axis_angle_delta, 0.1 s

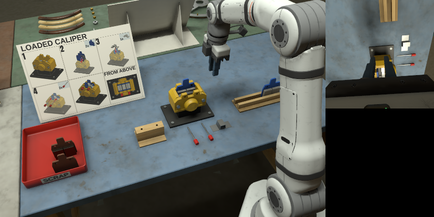R 403 -367 996, 1 0 -100, -70 72 -1, 20. Base. Camera 162 482 1661, 34 -63 -70, -90 -44 -4

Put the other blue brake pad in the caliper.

position: -4.5 -3.0 -1.1; rotation: -0.51 0.86 0.01 0.5
base: 0.0 0.0 0.0
